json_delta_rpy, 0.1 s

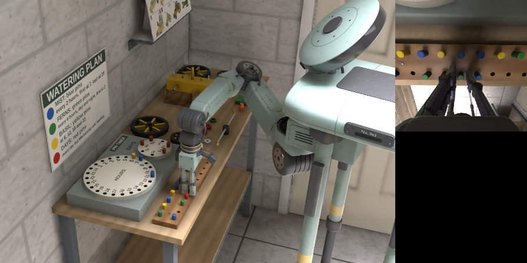R 499 170 37, 0 0 -100, 25 -97 0, 21. Base. Camera -244 1309 1045, 46 -73 -51, -84 -54 2

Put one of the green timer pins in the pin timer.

{"arm": {"grip": 0.00}}
